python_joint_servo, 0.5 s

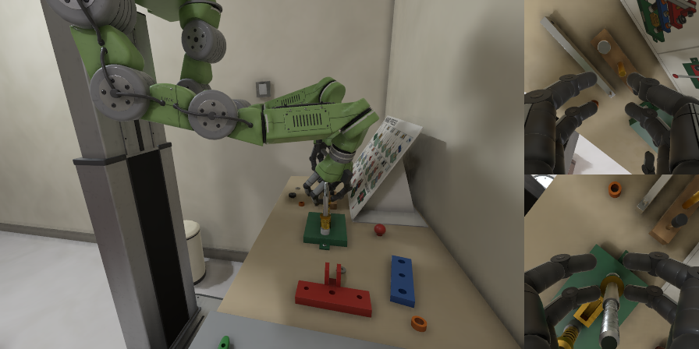R joints -22 10 52 30 68 -124 26, 473 70 69, -29 33 -90, 75 66 0, 23, tips 18 -21 130, 18 18 130, -18 20 129, -18 -19 130. L joints 2 -22 75 53 130 134 -90, 478 210 107, 0 0 -100, 78 -63 0, 30, tips 19 23 146, 18 -23 147, -18 -23 146, -18 23 146. Torso joints 734. Base. Camera 513 -601 345, -30 91 -28, 95 29 -6
right.servo_j([-0.381, 0.171, 0.901, 0.523, 1.184, -2.162, 0.456])
right.gripper.move(0.023)
right.move_thumb(0.018, -0.021, 0.130)
right.move_index(0.018, 0.018, 0.130)
right.move_middle(-0.018, 0.020, 0.129)
right.move_ring(-0.018, -0.019, 0.130)
left.servo_j([0.030, -0.383, 1.306, 0.923, 2.274, 2.342, -1.577])
left.gripper.move(0.030)
left.move_thumb(0.019, 0.023, 0.146)
left.move_index(0.018, -0.023, 0.147)
left.move_middle(-0.018, -0.023, 0.146)
left.move_ring(-0.018, 0.023, 0.146)
torso.move(0.734)
base.move(0.000, 0.000, 0.000)

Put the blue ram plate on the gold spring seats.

right.servo_j([-0.379, 0.173, 0.908, 0.518, 1.190, -2.170, 0.461])
right.gripper.move(0.032)
right.move_thumb(0.018, -0.024, 0.130)
right.move_index(0.018, 0.024, 0.131)
right.move_middle(-0.018, 0.024, 0.131)
right.move_ring(-0.018, -0.024, 0.130)
left.move_middle(-0.018, -0.023, 0.147)
left.move_ring(-0.018, 0.023, 0.147)
